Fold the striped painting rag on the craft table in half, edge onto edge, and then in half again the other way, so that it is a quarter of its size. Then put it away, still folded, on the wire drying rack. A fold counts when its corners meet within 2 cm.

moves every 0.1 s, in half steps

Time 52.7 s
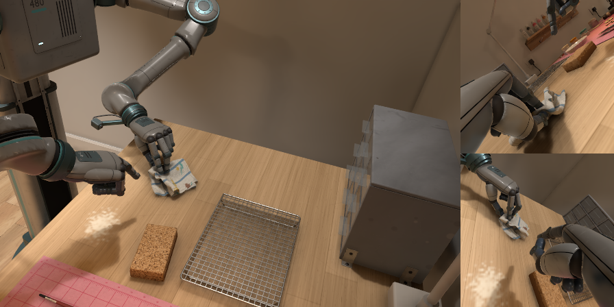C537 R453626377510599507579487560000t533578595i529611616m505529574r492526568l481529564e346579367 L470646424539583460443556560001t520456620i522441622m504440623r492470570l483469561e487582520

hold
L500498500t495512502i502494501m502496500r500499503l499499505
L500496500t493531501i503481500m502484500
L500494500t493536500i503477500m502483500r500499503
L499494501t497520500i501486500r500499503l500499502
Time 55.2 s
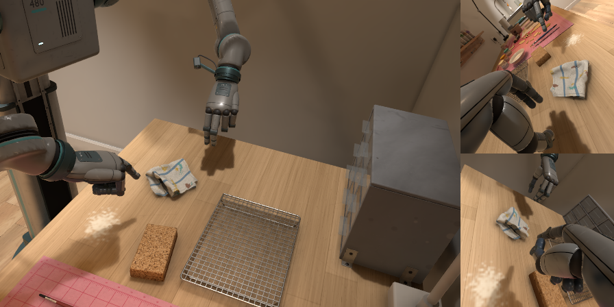C537 R453626377510599507579487560000t533578595i529611616m505529574r492526568l481529564e346579367 L501630442498599486515514598045t515483622i524423623m506422623r491468578l482467570e474525520

hold
hold
hold
hold
Lt504498500i500496500
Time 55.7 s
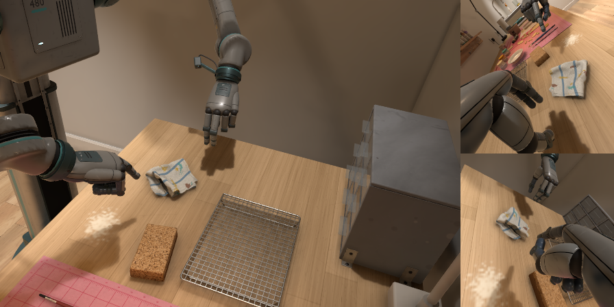C537 R453626377510599507579487560000t533578595i529611616m505529574r492526568l481529564e346579367 L501630442498599487515513598045t515483622i524423623m506422623r491468578l482467570e474525519

Lt529484499i501483498m500489501r499499503l500500502
Lt549462487i502458488m500465499r496477531l496493515
Lt549442471i503450478m499447489r491430538l487466531
Lt522433457i502458475m498445478r493406519l480427520
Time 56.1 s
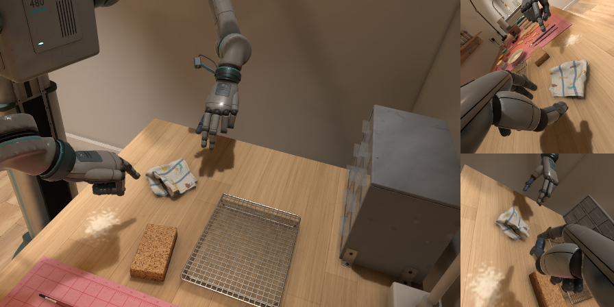C537 R453626377510599507579487560000t533578595i529611616m505529574r492526568l481529564e346579367 L501630442498599487515513598048t562451613i526386614m506391623r488448608l479460586e474525519

Lt492444461i501477482m498465480r495412487l482422497
Lt485468476l487448485
Lt490488492i500499499m500497497
Lt498503505i501507507m500516511r500503502l499498498
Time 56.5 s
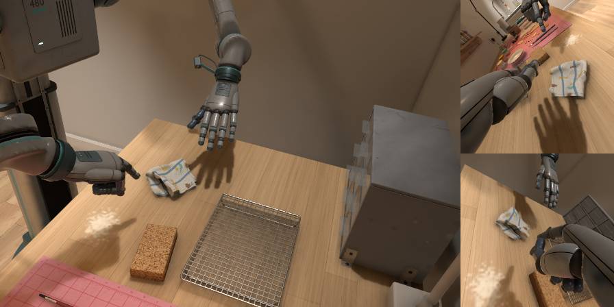C537 R453626377510599507579487560000t533578595i529611616m505529574r492526568l481529564e346579367 L501630442498599487515513598023t559398575i527363596m504357603r483361596l460385587e474525519

Lt494512514i502514512m500570519r502545523l502516511
Lt484518517i503519514m501604489r506593508l510557514
Lt476519513i501520513m501594461r508601471l519579490
Lt481513507m501552452r507571451l518568471
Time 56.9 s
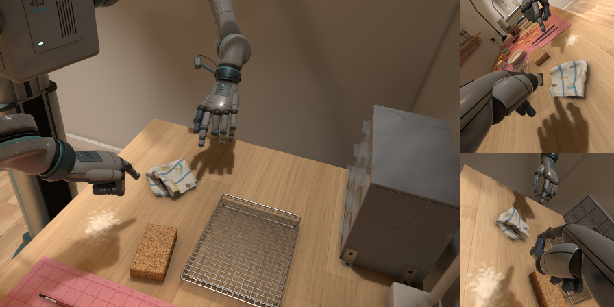C537 R453626377510599507579487560000t533578595i529611616m505529574r492526568l481529564e346579367 L501630442498599487515513598000t544414593i529382611m505456604r488446610l467436602e474525519

Lt489507502l514534468
Lt497503500l506508481
Lt500502500m500501496r500500495l502502491
R511504511497498503500 L501506490503506500500t500501500r500500498l502501494
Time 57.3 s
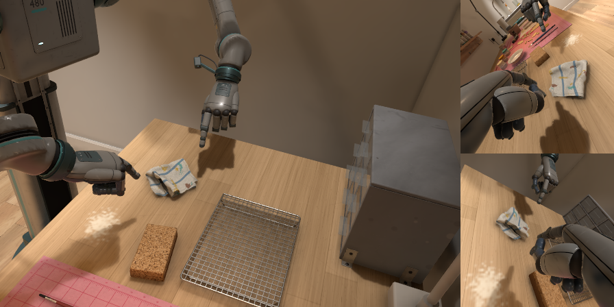C537 R453626377510599507579487560000t533578595i529611616m505529574r492526568l481529564e346579367 L501630442498599487515513598000t533421594i528389615m505471575r492474569l480470569e474525520

R534512531494494509500 L506516475508518500500m500500499l502501496e493508434
R550518544490490513500 L507524462513524499500t500501500e487514405
R551522545489490514500 L508528458513526496500e484522405
R548520545487490513500 L505526460513524496500e484528414
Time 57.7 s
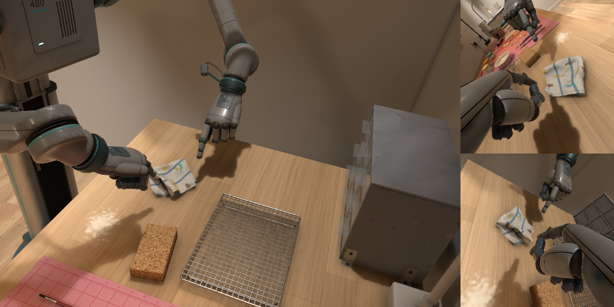C537 R462630385501600502576498565000t533578595i529611616m505529574r492526568l481529564e359584366 L502635435498600495531505595000t533422594i528389615m505471574r492474568l481471565e471528503

R545520545487490513500 L503526463510522496500t499500500e483532424
R541522541489492511500 L503526469510520496500e483534432
R538526535489492509500 L503528469508520494500e484538439
R533526530490492507500 L503526472507516496500e487536453
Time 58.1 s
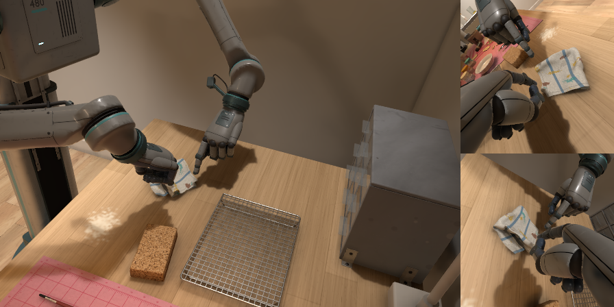C537 R471635393493599493571510570000t533578595i529611616m505529574r492526568l481529564e374587368 L503641428501600503546497589000t532422594i528389615m505471574r492474568l481471565e468536487

R526524525493494507500 L501526479506514497500
R517516520496496504500 L501518487503510497500
R507508510 L500508494
hold
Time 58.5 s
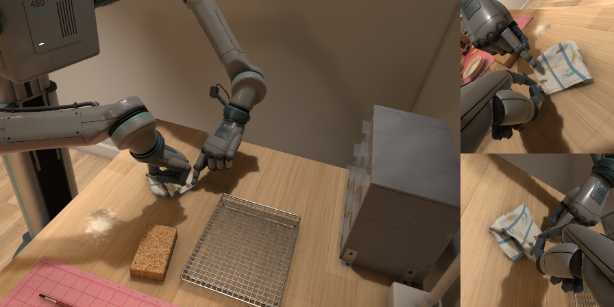C537 R475638397489599489568515572000t533578595i529611616m505529574r492526568l481529564e381588370 L503645425503600506552494585000t532422594i528389615m505471574r492474568l481471565e467541483

hold
hold
L503506503
L504514504
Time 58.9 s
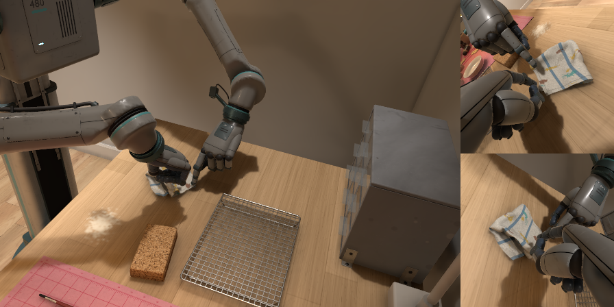C537 R475638397489599489568515572000t533578595i529611616m505529574r492526568l481529564e381588370 L503645425503600505552494585000t532422594i528389615m505471574r492474568l481471565e467541483

L504520504
L503522503
L501518501
L501510501
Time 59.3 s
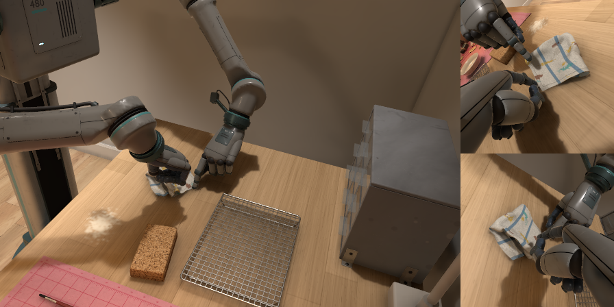C537 R475638397489599489568515572000t533578595i529611616m505529574r492526568l481529564e381588370 L504649426503600505552494585000t532422594i529389615m505471574r492474568l481471565e468544483

L499508501501500499500i500501501
Li500502501
L500504500
hold
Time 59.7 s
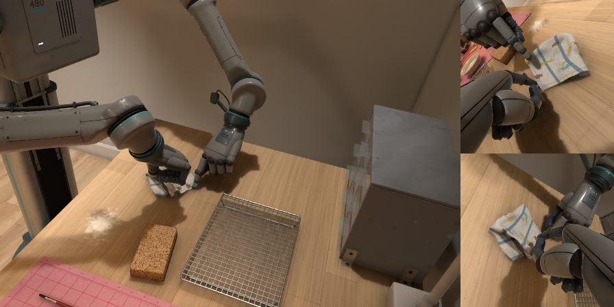C537 R474638397490599489568515572000t533578595i529611616m505529574r492526568l481529564e381588370 L504649426503600505552494585000t532422594i529388615m505471574r492474568l481471565e469544483

L499506501i500502501
L499506501i499503501
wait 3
Li500503501
hold
Li500504502
hold
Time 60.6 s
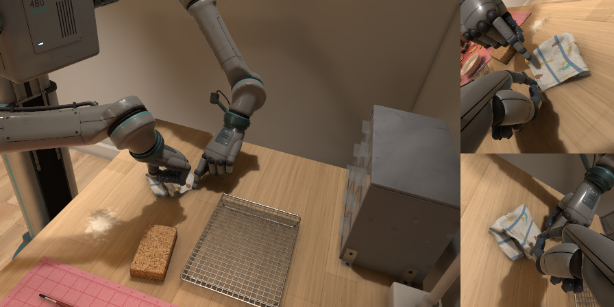C537 R474638397489599489568515572000t533578595i529611616m505529574r492526568l481529564e381588370 L504649426503600505552494585000t532422594i529389615m505471574r492474568l481471565e469544483

R501508499
R500520497
R497528494
R494528492 Li499504502
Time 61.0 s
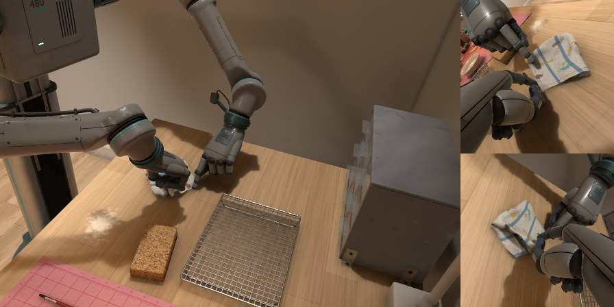C537 R474642396489599489568515572000t533578595i529611616m505529574r492526568l481529564e381589370 L504649426503600505552494585000t532422594i529389615m505471574r492474568l481471565e469544483

R493522490
R490514487 Li499505502
R489506486
R489502486e484506499
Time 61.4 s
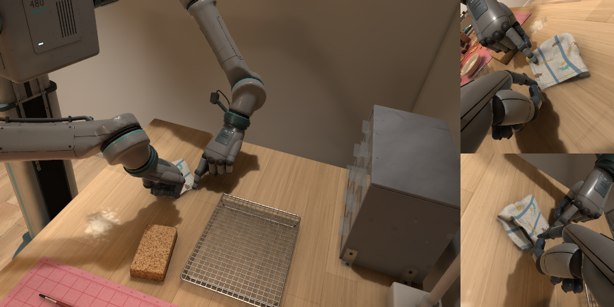C537 R472645394490599489568515572000t533578595i529611616m505529574r492526568l481529564e378590369 L504649426503600505552495585000t532422594i529390616m505471574r492474568l481471565e469544483

R489502486
R487502487
R489500489
R491500489
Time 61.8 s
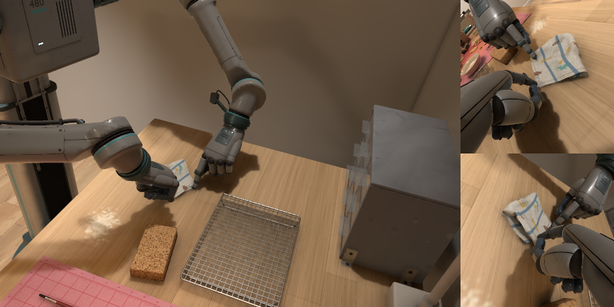C537 R469645391490599489568515572000t533578595i529611616m505529574r492526568l481529564e375590369 L504649426503600505552495585000t532422594i529390616m505471574r492474568l481471565e469544483

R494500492
hold
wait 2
R499504499
R497508497
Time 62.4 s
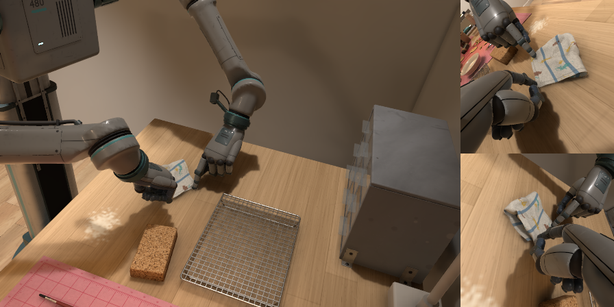C537 R468645390490599489568515572000t533578595i529611616m505529574r492526568l481529564e374590369 L504649426503600505552495585000t532422594i529390616m505471574r492474568l481471565e469544483

R496508496
R496504493
R493502493
R494502494 Li500505501
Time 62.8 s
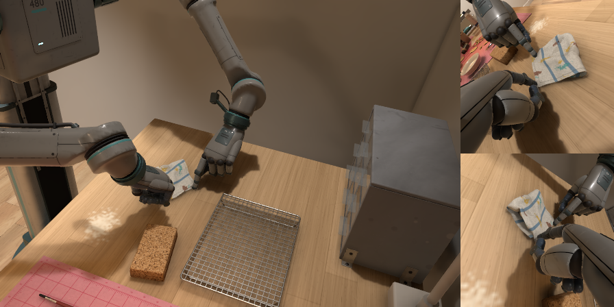C537 R467646389490599489568515572000t533578595i529611616m505529574r492526568l481529564e373590368 L504649426503600505552495585000t532422594i529390616m505471574r492474568l481471565e469544483

hold
hold
hold
R497482492501500499500 L500504503
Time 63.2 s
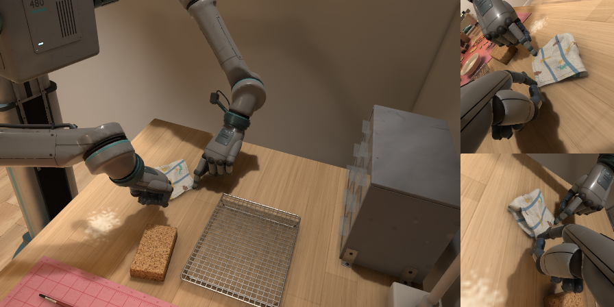C537 R466646389489599490568515572000t533578595i529611616m505529574r492526568l481529564e372590368 L504649426503600505552494585000t532422594i529390615m505471574r492474568l481471565e469544483

R493464484504500496500 Li499505502
R487458473510500490500
R483460463515500484500
R481464453523500480500e455500497 Li499504502
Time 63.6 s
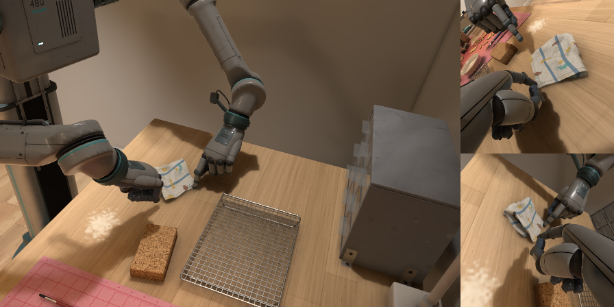C537 R464637382499600498569502573000t533578595i529611616m505529574r492526568l481529564e366587367 L504649426503600505552494585000t532422594i529391616m505471574r492474568l481471565e468544483

R483474452524498479500
R490486468514498486500 Li500503502
R497496489506500494500 Li500502502
hold
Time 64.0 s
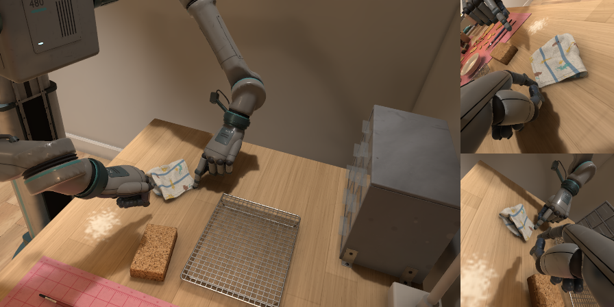C537 R462634377508599507568489573000t533578595i529611616m505529574r492526568l481529564e360587367 L504649426503600505552494585000t532422594i529391617m505471574r492474568l481471565e469544483

hold
Li500499500
hold
R501502499 Li499500500
Li499501500
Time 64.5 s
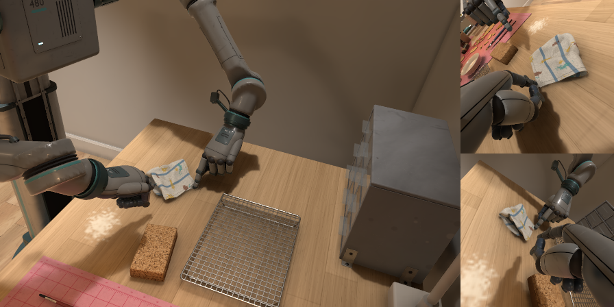C537 R462634377508599507568489573000t533578595i529611616m505529574r492526568l481529564e360587367 L504649426503600505552494585000t532422594i529390616m505471574r492474568l481471565e469544483

Li499500500
Li500499499
Li500501499
Li500501499
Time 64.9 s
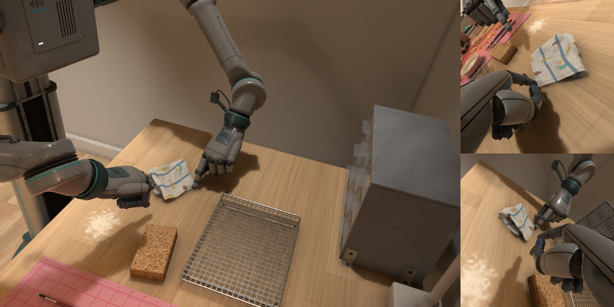C537 R462634377508599507568489573000t533578595i529611616m505529574r492526568l481529564e360587367 L504649426503600505552494585000t532422594i529389615m505471574r492474568l481471565e469544483

R499508504 L499498499i500502500
R494518517503500497500 L499484496
R490528530507500496500 L493474490i500503501
R487536538508500494500 L482468479i500501501
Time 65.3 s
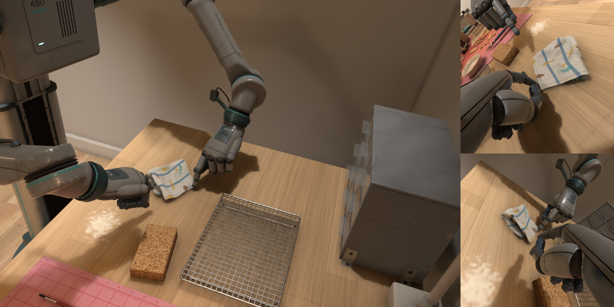C537 R461638381509599510568487572000t533578595i529611616m505529574r492526568l481529564e358588367 L503646425503600506552493585000t532422594i529391615m505471574r492474568l481471565e467542482

R487540541508500491500 L469476469
R487540541508500491500 L459490465i500498500
R492538537508500494500 L456502465
R499534533507500496500 L460508472
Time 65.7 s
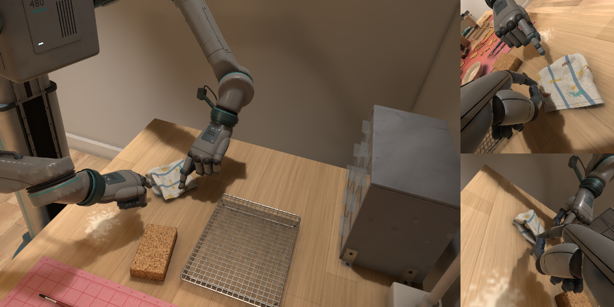C537 R459646390514598516567479571000t533578595i529611616m505529574r492526568l481529564e354590368 L495643418503600506552493585000t532422594i529390616m505471574r492474568l481471565e462539478

R503524523504500496500 L472510483e494500494
R503512511 L487506493
hold
hold
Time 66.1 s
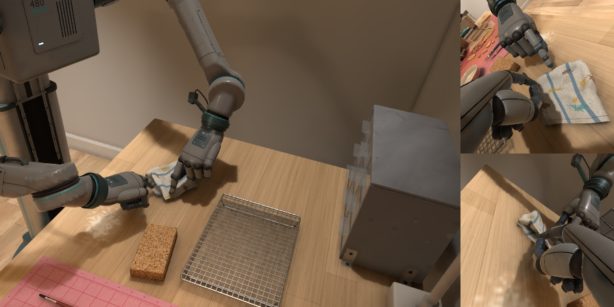C537 R459650393516597517566476571000t533578595i529611616m505529574r492526568l481529564e354592369 L492644415503600506552493585000t532422594i529389615m505471574r492474568l481471565e461539477

hold
hold
hold
R500498500
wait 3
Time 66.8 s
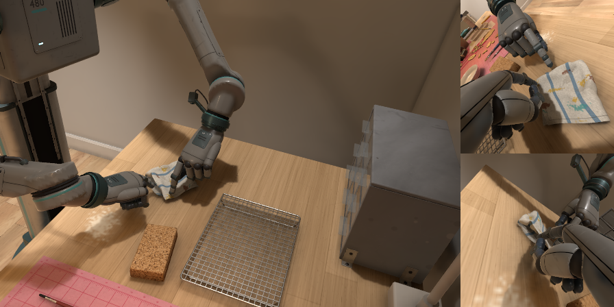C537 R459649393516597517567476571000t533578595i529611616m505529574r492526568l481529564e354592369 L492644415503600506552493585000t532422594i529389615m505471574r492474568l481471565e461539477

R503506500 L500504500499498501500
R508514503 L499514499
R511520506 L499518499497500500500
R509518506 L500514500497500500500
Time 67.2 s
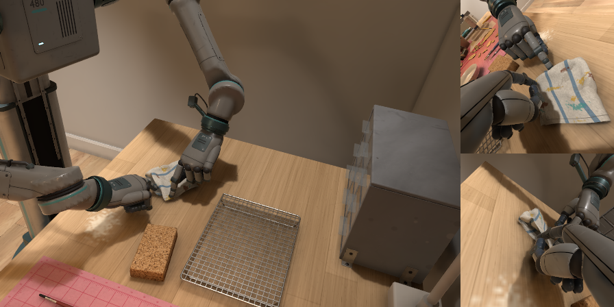C537 R461652394516597518566476571000t533578595i529611616m505529574r492526568l481529564e356593369 L491647415503600504551495586000t532422594i529389615m505471574r492474568l481471565e462540477

R504512504 L500510500
R503506503 L499506499
L499504499
R501502501 L499504499
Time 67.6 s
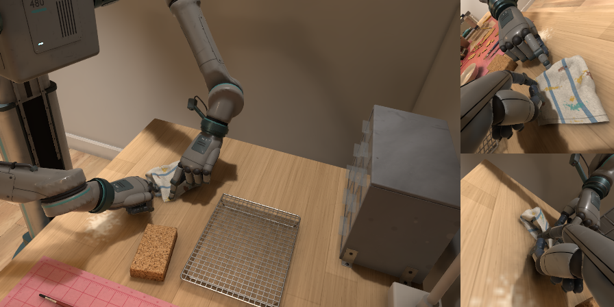C537 R462654394516597518567476571000t533578595i529611616m505529574r492526568l481529564e357594369 L491648415503600504551495586000t532422594i529389615m505471574r492474568l481471565e462541477

R501504501 L500504500
R501504501 L501504499
R501504501i500499500
R501504501500498500500 Li500501500
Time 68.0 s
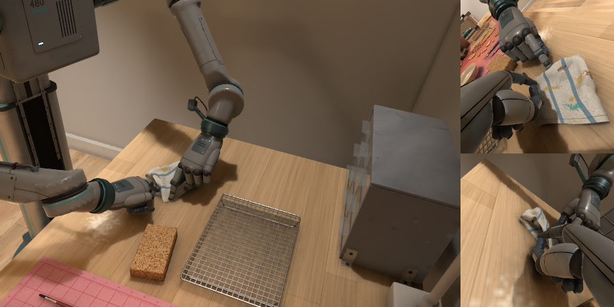C537 R462654394516597518566476571000t533578595i529611615m505529574r492526568l481529564e357594369 L491649415503600504551495586000t532422594i529389615m505471574r492474568l481471565e463542477

hold
R500502500500500500500i500498500
hold
Ri500497501 L500502500i499501501
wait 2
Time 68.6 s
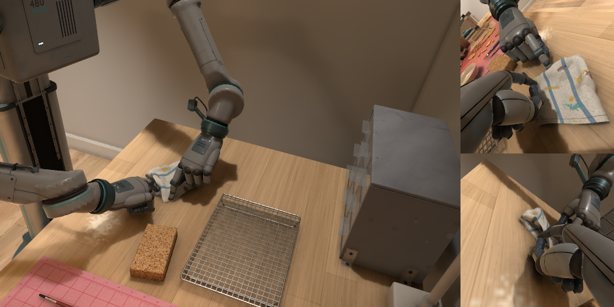C537 R462654395517597518566475571000t533578595i529611615m505529574r492526568l481529564e357595369 L491649415502600504551496586000t532422594i529389615m505471574r492474568l481471565e463542477

R501504499 L497504500
L494504500
R500504500 L489502500
Ri499497502 L486502500i501502501
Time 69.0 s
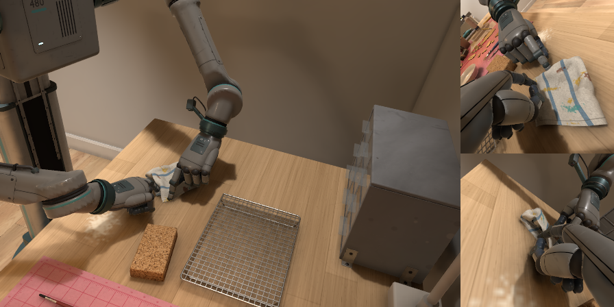C537 R462654395517597518566475571000t533578595i529611615m505529574r492526568l481529564e357595369 L490649415502600503551496586000t532422594i528389616m505471574r492474568l481471565e462541477

L484502501
L487502501
L490504501
L493504501
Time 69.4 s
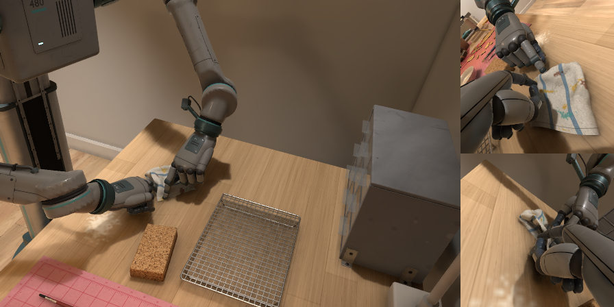C537 R462654395517597518566475571000t533578595i529611616m505529574r492526568l481529564e357595369 L487649415503600503551496586000t532422594i528390616m505471574r492474568l481471565e461540477

L496502501i501501500
Ri500496501
hold
hold
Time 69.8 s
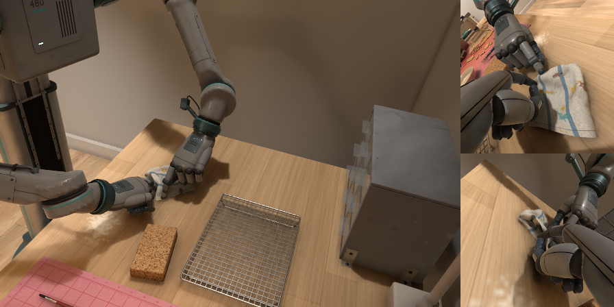C537 R462654395517597519566475571000t533578595i529611615m505529574r492526568l481529564e357595369 L487649415502600504551496586000t532422594i529390616m505471574r492474568l481471565e461539477

R497496497
R493486493 L500500500
R489472486497500503500 L503484503500500500500
R486462483496502504500i500501500 L511466508499500501500
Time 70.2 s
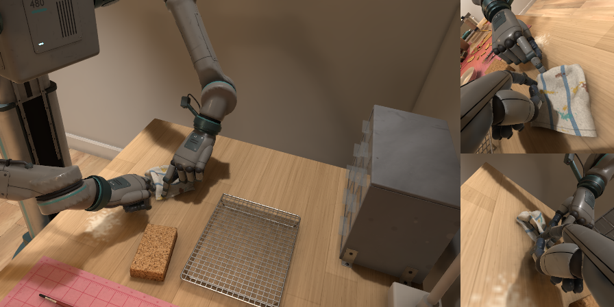C537 R460650392516597517566477571000t533578595i529607617m505529574r492526568l481529564e356593369 L487646416502600503551496586000t532422594i529390616m505471574r492474568l481471565e461538478

R487458485496508504500i500503499 L528456522492498506500
R491462489494514506500 L545460539482498510500i500499500
R496466493493520507500 L562476556475498514500e565504579
R500470497493522507500 L574494568470496519500
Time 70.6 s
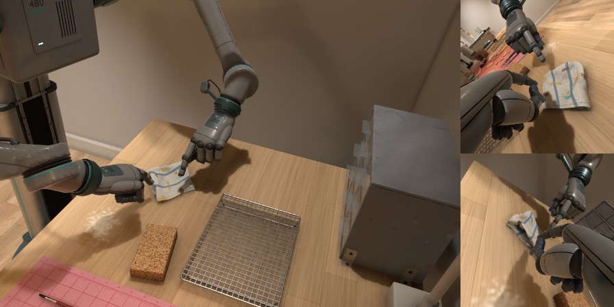C537 R458643390513598512574482565000t533578595i529610616m505529574r492526568l481529564e352586367 L496639423496600492550509586000t532422594i529390616m505471574r492474568l481471565e469536489

R503472497494524506500 L577508570470496519500
R504474499496524507500 L574512568470496516500e553556558
R504478501497524506500 L567512560473496516500e540560542
R506480500496524504500 L564512558473496516500e534566537
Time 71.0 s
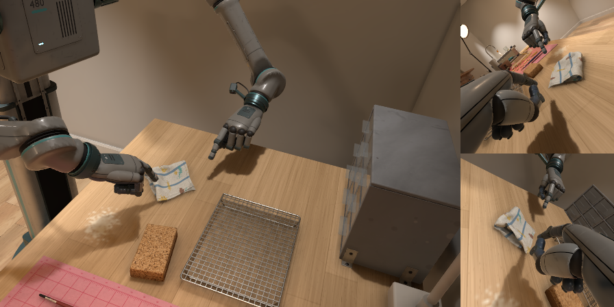C537 R459637389510599505586489549000t533578595i529610616m505529574r492526568l481529564e350583367 L513641438482593468544537582000t532422594i529390616m505471574r492474568l481471565e481547503

R507480501496524507500 L561514555476496513500e527568530
R508480503496524507500 L553514549479496510500e518564518
R509484506497524506500 L530508527487498507500e510544507
R507486504497522506500 Le503516503
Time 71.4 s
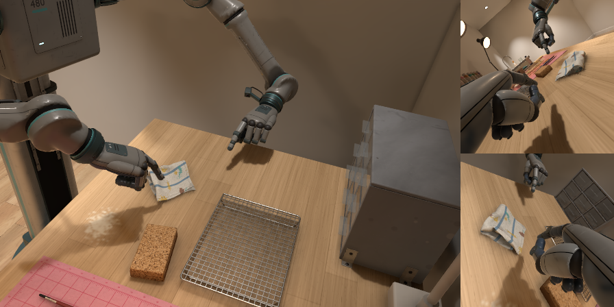C537 R461633390506600501594494533000t533578595i529610616m505529574r492526568l481529564e351581366 L522643447477587456539550577000t532422594i529390616m505471574r492474568l481471565e485559507

R504488501499514504500 L500498497
hold
R500500500
hold
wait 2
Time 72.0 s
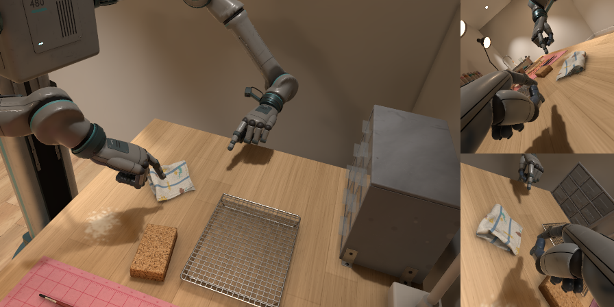C537 R461632390504600501596496529000t533578595i529610616m505529574r492526568l481529564e352580366 L521643446477587456539550578000t532422594i529390616m505471574r492474568l481471565e485560507

hold
R500502500
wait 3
Rt500498502
Rt498483515i498498501m500504513l501500500
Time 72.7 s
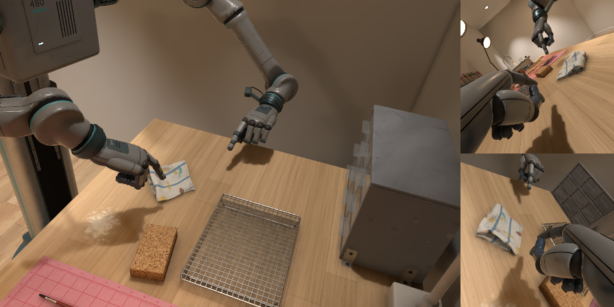C537 R461632390504600501596496529000t533578596i529610616m505529575r492526568l481529564e352581366 L521643446477587456539550578000t532422594i529390616m505471574r492474568l481471565e485560507

Rt493455527i497496502m500521535r500501502l501501501
Rt489430526i496494503m500547545r500502504l501501502
Rt485433515i497495503m501567536r499504508l501503505
Rt487449502m501556516
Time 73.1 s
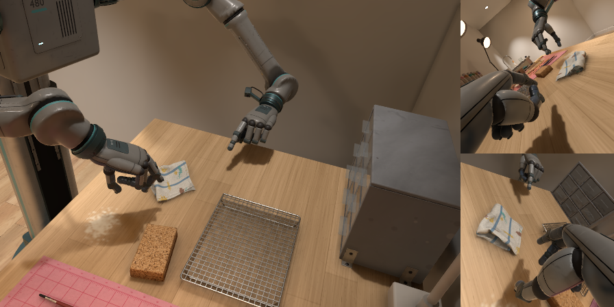C537 R461632390504600501596496529069t521509625i525604619m506582624r492529574l481530567e352581366 L521643446477587456539550578000t532422594i529390616m505471574r492474568l481471565e485560507

Rm501534503l501502504
Rm500514499r500501502
Rr500501501l501501502
R510502516500508500500t500512500i499490503m500490500r500501501l501501501
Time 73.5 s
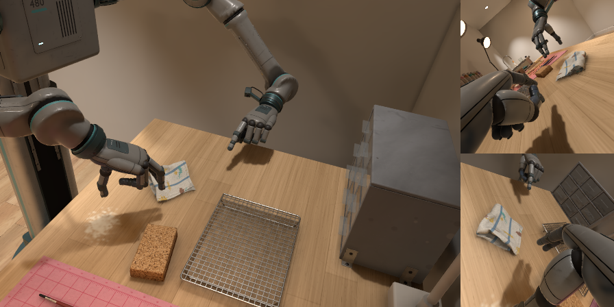C537 R461632390504600501596496528093t515491622i524603619m506605623r491531578l481532570e352581366 L521643446477587456539550578000t532422594i529390616m505471574r492474568l481471565e485560507

R527504541500522503500i499489503e534520500
R541504561500532503500t500512500i500489503e555530501
R546506568500536503500t500511500i500489502m500490500e571532505
R546510565500536503500t500511500i500489501m500490500e574530508
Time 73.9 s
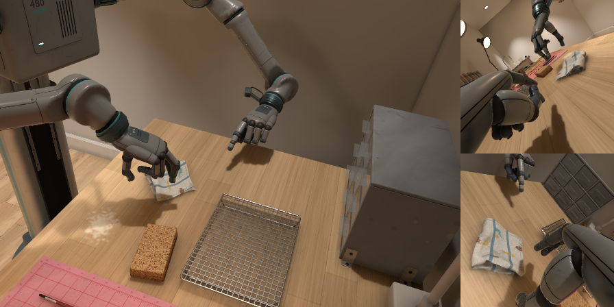C537 R470633403502600500600498505068t515507622i524589623m506590624r491531578l481532571e362586366 L521643446477587456539550578000t532422594i529390616m505471574r492474568l481471565e485560507

R543514562500534503500t500509500i500487501m500489500e576530514
R537518554501530501500t500506500i500490500m500488500e569528518
R533522547501526501500t500504500i500492500m500488500e559526520
R521518532500518500500t500505500i500495500m500494500e540522517
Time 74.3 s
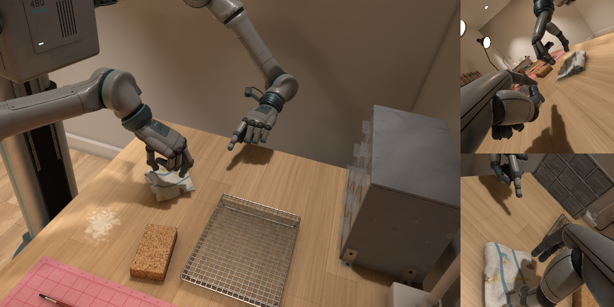C537 R477638414500600500599500484046t515515622i524576623m506576624r491531578l481532571e377592370 L521643446477587456539550578000t532422594i529390616m505471574r492474568l481471565e485560507

Rt500506500i500496500m500495500e517510508
Rt500501500i500497500m500498500
R499500499500500500500t500501499i500495499m500495498r500500498l501500499
R500500500t500501499i500499499m500499499r500500499l501500500
